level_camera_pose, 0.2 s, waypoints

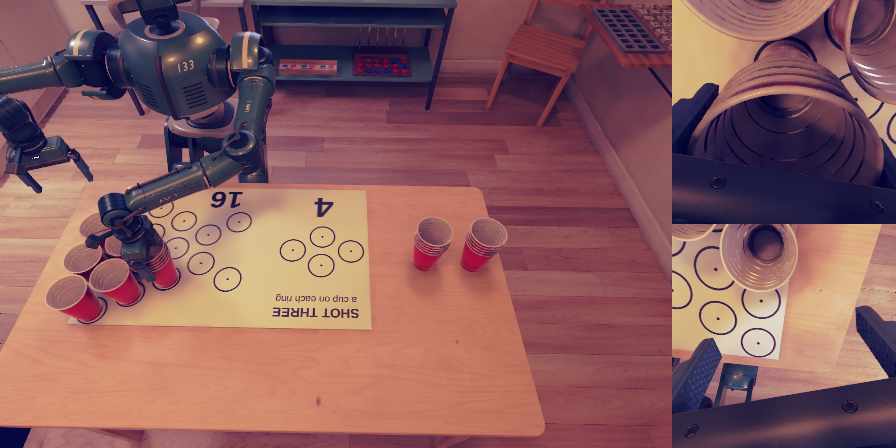R -683 724 649, 0 100 0, -94 0 -33, 110. L -471 864 506, 0 100 0, -16 0 99, 101. Base. Camera 975, 1 81 58, 100 -1 0
R329681412500600500406500467110 L382716376500600500484500599101 B500500500

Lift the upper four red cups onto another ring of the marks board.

L382713376
